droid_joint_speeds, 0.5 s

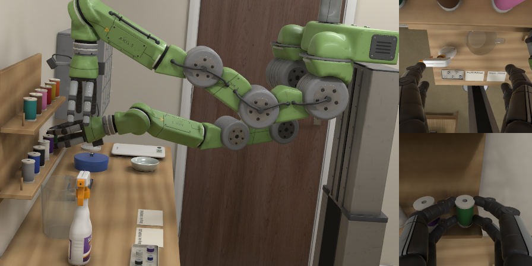R joints -19 5 66 35 138 43 -70, 786 -40 223, 96 0 -29, 0 -100 1, 24, tips 19 -21 146, 18 20 147, -18 19 146, -18 -21 146. L joints 0 75 34 8 109 160 -161, 681 198 345, 0 0 -100, 0 -100 0, 126, tips 18 74 147, 18 -74 147, -18 -74 147, -18 74 147. Torso joints 758. Camera 513 1652 645, -9 -97 -22, -99 7 9

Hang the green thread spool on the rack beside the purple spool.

[0.00, 0.00, 0.00, 0.00, 0.00, 0.00, 0.00, 0.74, 0.000, -0.018, 0.002, 0.000, 0.022, 0.005, 0.000, 0.022, 0.005, 0.000, -0.022, 0.005, 0.00, 0.00, 0.00, 0.00, 0.00, 0.00, 0.00, 0.00, 0.000, 0.000, 0.000, 0.000, 0.000, 0.000, 0.000, 0.000, 0.000, 0.000, 0.000, 0.000, 0.000]
